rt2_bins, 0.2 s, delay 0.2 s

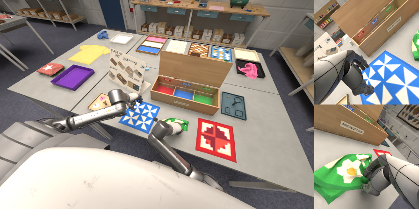R 421 13 16, 1 -2 -100, 72 -69 2, 23, tips 15 31 134, 25 71 135, 6 70 135, -12 71 131. L 487 319 103, 0 0 -100, -98 18 0, 59, tips 12 -13 134, 25 -88 136, 7 -88 135, -11 -89 132. Base. Head 20 54. Camera 121 27 743, 54 20 -82, 34 -94 0

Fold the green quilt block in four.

0 128 128 129 128 128 128 231 129 131 128 128 124 128 128 124 128 128 125 128 128 128 128 128 128 128 109 128 128 128 128 128 128 128 128 128 128 128 128 128 128 128 128 128
